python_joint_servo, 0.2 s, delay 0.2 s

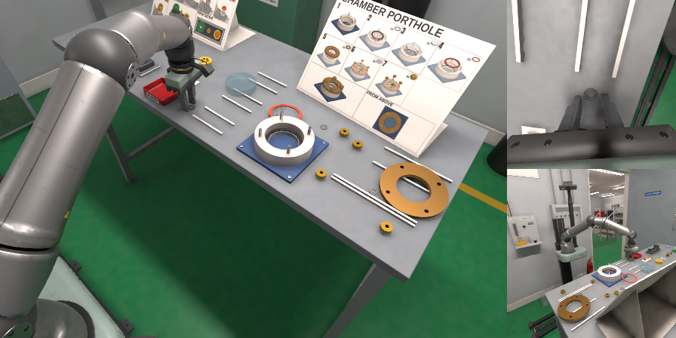R joints -19 57 18 60 -16 65 -69, 640 317 13, 0 0 -100, -97 -26 0, 29. Torso joints 505. Base. Camera 174 -328 621, 50 41 -76, 66 -75 2
arm.servo_j([-0.336, 0.996, 0.311, 1.040, -0.284, 1.139, -1.204])
arm.gripper.move(0.029)
torso.move(0.505)
base.move(0.000, 0.000, 0.000)

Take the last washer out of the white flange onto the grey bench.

arm.servo_j([-0.311, 0.910, 0.320, 1.016, -0.263, 1.245, -1.209])
